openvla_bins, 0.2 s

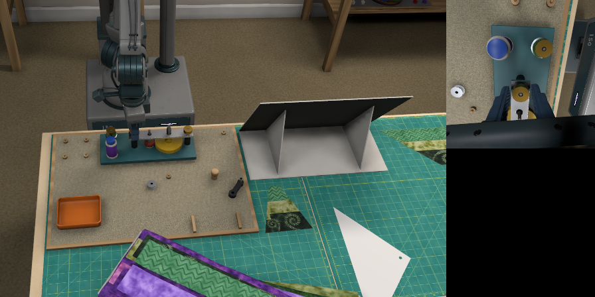R -249 -48 1539, -9 67 74, -28 -73 62, 32. Base. Camera 1223, 9 -66 -74

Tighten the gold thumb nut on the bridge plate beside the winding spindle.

129 128 128 136 71 64 75 128 128 128
